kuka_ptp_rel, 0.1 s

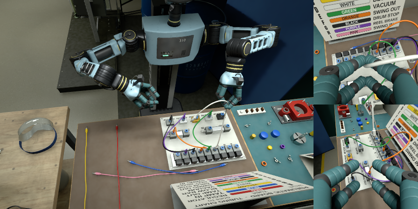R joints 72 69 -47 108 124 -71 54, 475 -173 1160, 22 79 -57, 96 -27 0, 18, tips 19 -17 131, 19 17 131, -19 17 131, -19 -17 131. L joints 119 42 -91 102 -91 79 -42, 549 118 1176, 56 -15 -81, -25 -97 0, 0, tips 19 5 131, 19 -6 131, -19 -6 130, -19 6 130. Torso joints 680. Base. Camera 929 -250 1786, -56 11 -82, 16 99 3

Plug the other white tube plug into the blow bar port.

L: PTP_REL {A1 0.05, A2 -0.01, A3 0.09, A4 0.03, A5 0.05, A6 0.11, A7 0.05}
